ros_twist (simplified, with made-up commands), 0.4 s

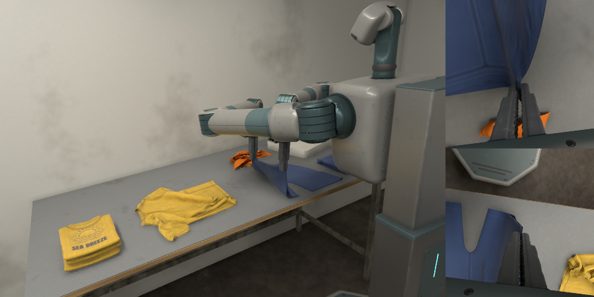R 352 157 149, 0 8 -100, -7 99 8, 3. L 650 128 86, 0 7 -100, -7 99 7, 6. Base. Camera -599 823 665, 86 -37 -34, -42 -90 -8

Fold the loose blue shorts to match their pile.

right_twist: {linear: {x: 0.010, y: -0.139, z: 0.051}, angular: {x: 0.10, y: 0.00, z: 0.00}}
right_gripper: {position: 0.000}
left_twist: {linear: {x: 0.006, y: -0.076, z: 0.027}, angular: {x: 0.11, y: 0.01, z: 0.00}}
left_gripper: {position: 0.007}
cmd_vel: {linear: {x: 0.000, y: 0.000}, angular: {z: 0.000}}
